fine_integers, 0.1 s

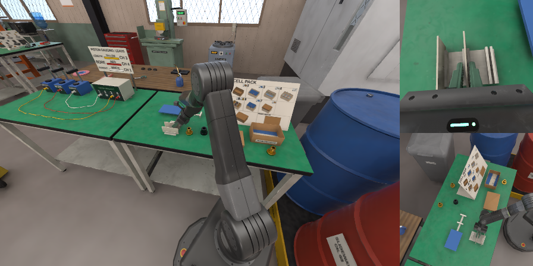R 345 600 35, -28 60 -75, 91 42 0, 12. Base. Camera -103 53 602, 59 44 -68, 60 -80 0
34465,60046,3464,-13450,-20903,-5052,1161,0,0,0

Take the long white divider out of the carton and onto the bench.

34466,60095,4447,-13433,-20892,-5053,1161,3,0,-1
